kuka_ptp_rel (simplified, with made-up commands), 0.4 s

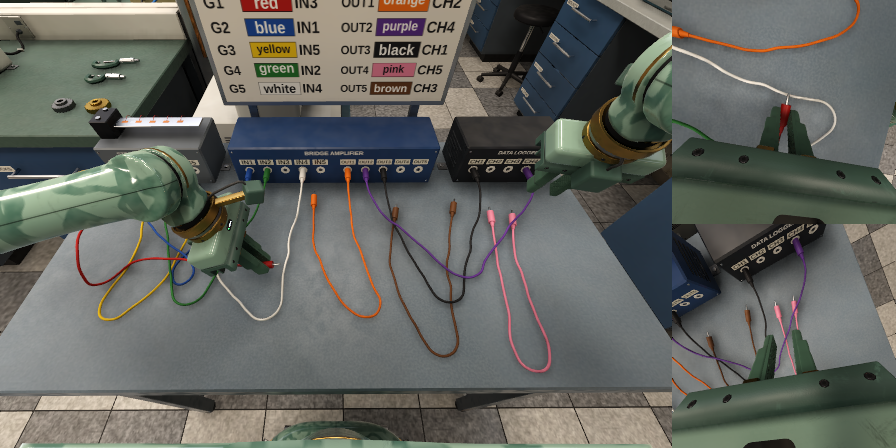R joints 121 69 -111 125 106 -94 99, 464 -319 153, 33 -8 -94, -23 -97 0, 23. L joints 72 53 -78 124 104 -81 1, 395 128 38, 0 -41 -91, -100 -1 0, 12. Torso joints 303. Base. Head 0 53. Camera 154 0 470, 60 0 -80, 0 -100 0

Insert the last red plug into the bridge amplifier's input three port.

R: PTP_REL {A1 -0.04, A2 -0.02, A3 0.00, A4 -0.09, A5 -0.01, A6 0.05, A7 -0.08}
L: PTP_REL {A1 4.88, A2 1.68, A3 0.59, A4 3.47, A5 -0.69, A6 -1.63, A7 16.63}
L: GRIP(0.0)
